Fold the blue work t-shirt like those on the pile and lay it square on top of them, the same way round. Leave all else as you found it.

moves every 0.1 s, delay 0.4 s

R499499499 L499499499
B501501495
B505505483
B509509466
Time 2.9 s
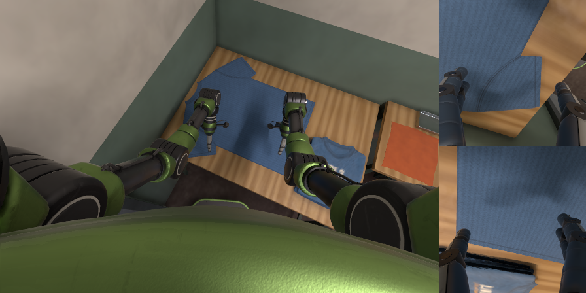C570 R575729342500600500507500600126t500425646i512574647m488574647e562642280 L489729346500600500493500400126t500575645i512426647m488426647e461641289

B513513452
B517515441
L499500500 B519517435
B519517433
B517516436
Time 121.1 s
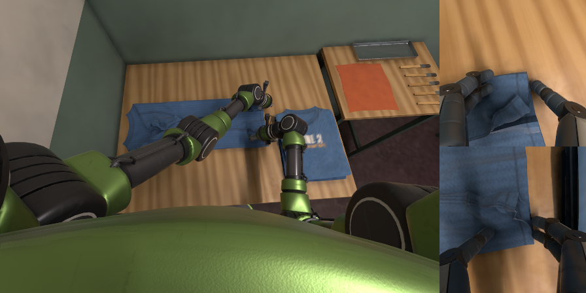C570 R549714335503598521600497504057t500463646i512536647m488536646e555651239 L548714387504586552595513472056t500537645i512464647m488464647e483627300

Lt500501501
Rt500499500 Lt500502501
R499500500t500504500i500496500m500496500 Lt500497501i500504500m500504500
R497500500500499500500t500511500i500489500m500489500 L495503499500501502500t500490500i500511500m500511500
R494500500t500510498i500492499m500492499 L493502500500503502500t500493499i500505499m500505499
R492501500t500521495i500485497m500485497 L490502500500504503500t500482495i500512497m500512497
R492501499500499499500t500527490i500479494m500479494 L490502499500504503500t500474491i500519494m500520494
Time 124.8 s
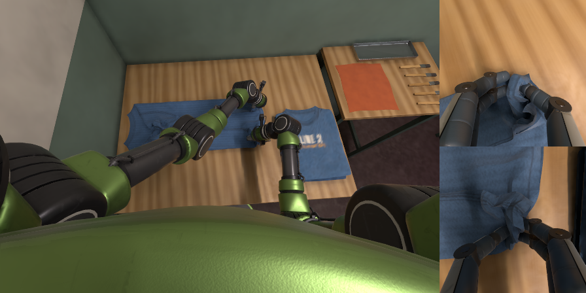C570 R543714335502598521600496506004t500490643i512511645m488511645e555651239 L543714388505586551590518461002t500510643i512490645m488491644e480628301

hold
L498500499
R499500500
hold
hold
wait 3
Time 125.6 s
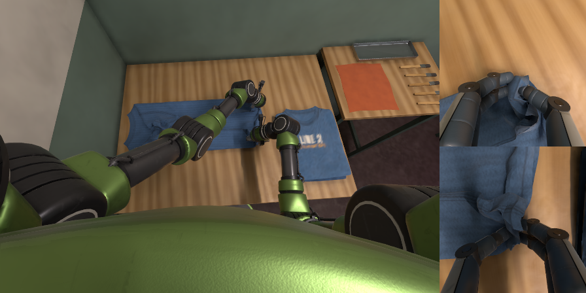C570 R543715335502598521600496506001t500491643i512510645m488509645e555651239 L542714388506586551590517461000t500509643i512493644m488492644e479628300

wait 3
R498494499500501501500 L498495499499498499500
R497488498500502502500 L497489499498495499500
R495484498500503502500 L496483500497493498500t500483491i500512495m500513495
R494481498500503502500 L494480499496493498500t500488495i500507497m500508497
R492480498500504502500 L492479499496492497500t500493498i500503499m500504499
R491479498500505503500 L490478499496491497500
R489478498500505503500 L489478500496491497500m500505498
R487477499500505503500 L488477501495490497500t500492497i500505498m500506498
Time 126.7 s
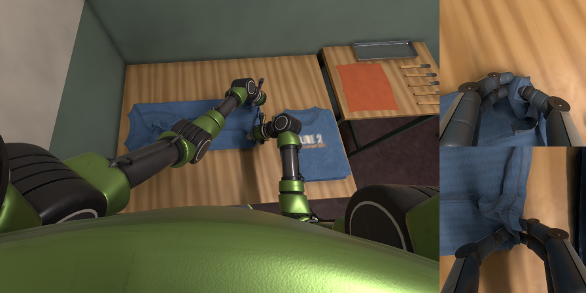C570 R541710335501598520600499503001t500491643i512509645m488509645e555651237 L541710388504588548593514467000t500509643i512493644m488491644e477631298

R485477498500505503500 L486477500494490497500
R484476498500506503500m500485493 L484476500494489497500
R483476497500506503500i500485493 L482475500494489497500
R482476497500506504500 L481475500495488497500
R481476496500505504500 L480475500495490497500
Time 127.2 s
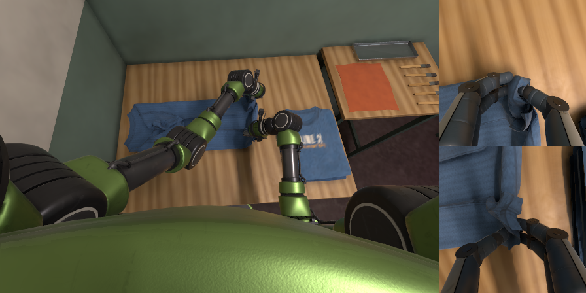C570 R536700334498598520600503495000t500492642i512509644m488509644e555651236 L536700388502591542598507480000t500508644i512492645m488490645e474634295

R479476496500504503500 L479476500496492498500
R479477497500502502500 L478477499
R478477498500501502500 L477477499499498499500
R477477498499500502500 L476477499499500499500
R476477498499500502500 L476478499
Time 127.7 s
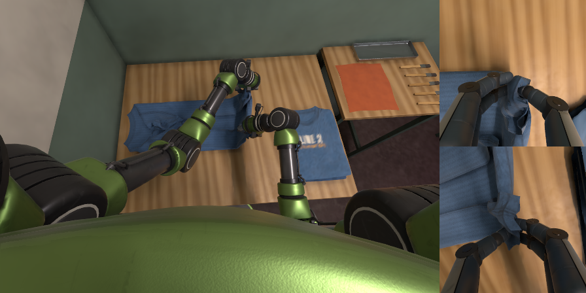C570 R528689333495598521599508486000t500492642i512508644m488509644e556651235 L528689388500594534600501496000t500508644i512492645m488490645e469637293

R476478498500500502500 L476479498500501499500
R475480498500500502500t500519490 L475480498
R475481497500499502500 L474480498500500499500
R475481497500499502500 L474481498499500499500
R475481498500499502500 L474481498
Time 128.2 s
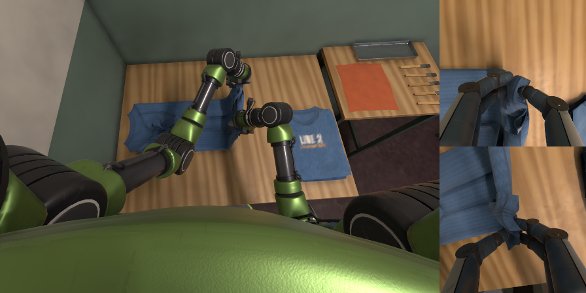C570 R518679333493598520598510486000t500492642i512508644m488509644e556651238 L517679388501594533600500497000t500508644i512492645m488490645e464639291

R474481498500500503500 L473481498499501499500
R474483498 L473481498
R475484498500500503500 L473482498
R475485497499499503500 L474483497500500499500
R475485497 L475485497499500499500
